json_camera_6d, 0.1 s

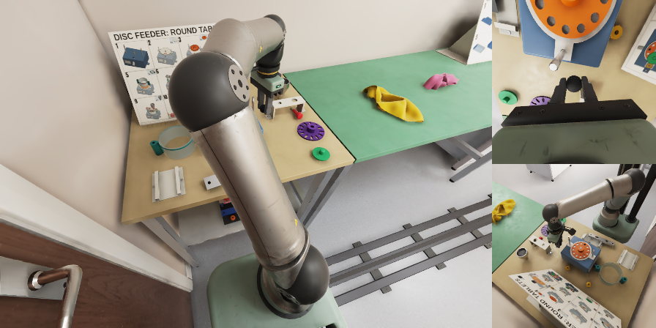R 63 -195 660, 0 62 79, -55 -66 52, 29. Base. Camera 486, 0 -62 -79
{"arm": {"position": [0.063, -0.195, 0.660], "rotation": [-0.838, 0.431, -0.335, -0.546, -0.659, 0.517], "gripper": 0.029}, "base": [0.000, 0.000, 0.000]}

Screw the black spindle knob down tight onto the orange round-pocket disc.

{"arm": {"position": [0.037, -0.223, 0.638], "rotation": [-0.724, 0.544, -0.424, -0.690, -0.569, 0.447], "gripper": 0.000}, "base": [0.000, 0.000, 0.000]}
